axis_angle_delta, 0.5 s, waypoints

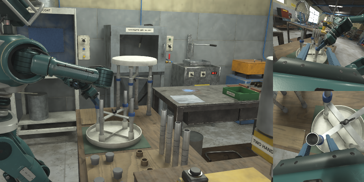R 459 -32 170, 53 1 -85, 2 -100 0, 50. L 458 143 250, 12 -99 0, -99 -12 0, 56. Base. Camera -176 -1268 607, 58 78 -25, 81 -59 2

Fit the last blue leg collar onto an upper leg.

right position: 0.2 -0.1 8.1
left position: 0.0 0.0 0.0
